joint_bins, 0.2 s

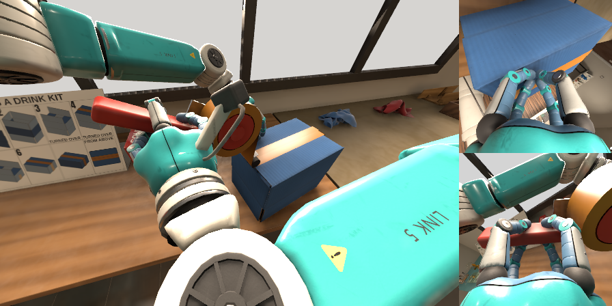R joints 52 7 -98 109 -42 -85 -95, 336 119 343, 85 53 -3, 5 -14 -99, 24, tips 0 -19 123, 21 0 122, 0 19 122, -21 0 122. L joints 63 11 -66 42 -74 57 8, 517 -36 204, -10 -64 -76, 96 -25 9, 6, tips 0 10 123, 9 0 123, 0 -10 123, -9 0 123. Torso joints 670. Base. Head 6 44. Camera 156 9 469, 72 7 -69, 10 -99 0

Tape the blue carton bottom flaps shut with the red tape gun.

126 123 128 123 128 127 128 20 128 128 128 128 128 128 128 128 128 128 128 128 128 128 128 128 128 128 128 10 128 128 128 128 128 128 128 128 128 128 128 128 128 128 128 128 128 128
